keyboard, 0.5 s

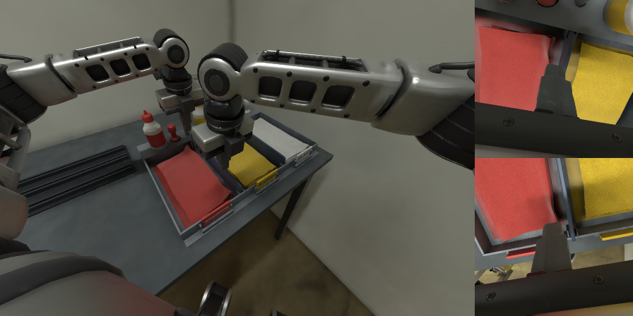R -33 277 267, -8 99 11, 79 0 61, 0. L -157 277 429, -8 99 10, 79 0 61, 0. Base. Head 20 44. Camera 1222, 0 69 72, 100 0 0

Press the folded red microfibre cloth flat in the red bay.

R> a23 f56 s12 i1 j1 L> a21 f54 s12 i1 j1
